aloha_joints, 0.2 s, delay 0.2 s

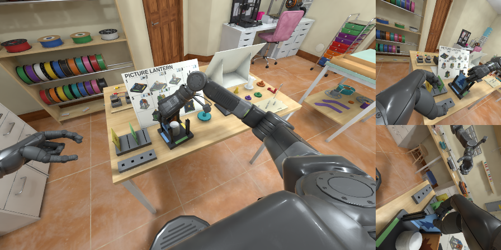R joints 53 37 -46 94 91 -74 -70, 492 -106 1020, 33 16 -93, -25 97 8, 0, tips 15 41 124, 23 54 125, 6 54 125, -10 43 56, -22 42 50. L joints 23 77 -25 122 103 -35 40, 402 197 1111, -7 -82 -57, -100 9 0, 50, tips 15 -15 124, 24 -79 126, 6 -80 125, -10 -40 67, -22 -39 60. Torso joints 376. Base. Head -23 48. Camera 65 -29 1466, 61 -26 -75, -38 -92 0
[0.401, 1.338, -0.437, 2.134, 1.795, -0.618, 0.698, 0.52, 0.015, -0.015, 0.124, 0.024, -0.079, 0.126, 0.006, -0.080, 0.125, -0.010, -0.040, 0.067, -0.022, -0.039, 0.060, 0.932, 0.648, -0.796, 1.637, 1.582, -1.285, -1.215, 0.00, 0.015, 0.041, 0.124, 0.023, 0.054, 0.125, 0.006, 0.054, 0.125, -0.010, 0.043, 0.056, -0.022, 0.042, 0.050, 0.376, 0.000, 0.000, 0.000, -0.393, 0.840]

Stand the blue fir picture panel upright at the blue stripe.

[0.401, 1.338, -0.437, 2.134, 1.795, -0.618, 0.698, 0.52, 0.015, -0.014, 0.124, 0.024, -0.079, 0.126, 0.006, -0.079, 0.124, -0.010, -0.040, 0.067, -0.021, -0.039, 0.060, 0.886, 0.650, -0.827, 1.614, 1.568, -1.227, -1.268, 0.00, 0.018, 0.058, 0.117, 0.021, 0.045, 0.121, 0.006, 0.045, 0.120, -0.010, 0.043, 0.056, -0.021, 0.041, 0.051, 0.376, 0.000, 0.000, 0.000, -0.393, 0.840]
